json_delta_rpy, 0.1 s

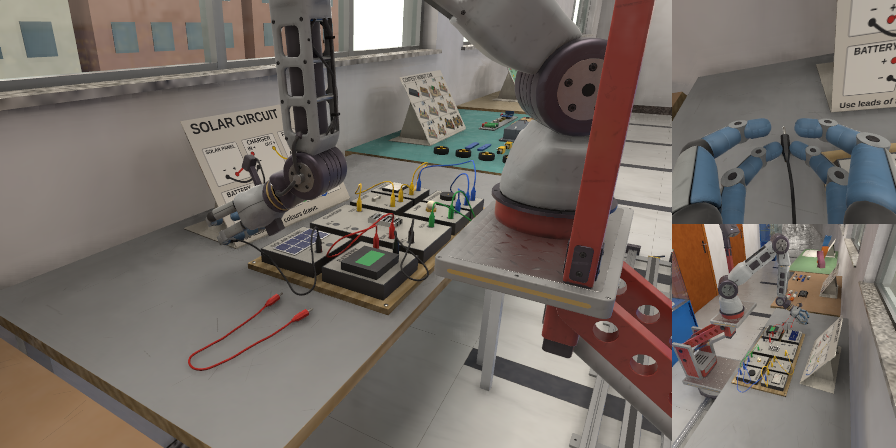R 759 170 103, 82 -1 -57, -9 -99 -11, 22, tips 18 -20 130, 18 18 128, -18 14 145, -18 -10 145. Base. Camera 131 768 451, 50 -78 -37, -84 -54 -1

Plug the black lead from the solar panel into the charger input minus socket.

{"arm": {"position": {"x": -5.1, "y": -9.2, "z": 8.9}, "rotation": {"roll": 1.9, "pitch": 1.9, "yaw": -3.1}}}
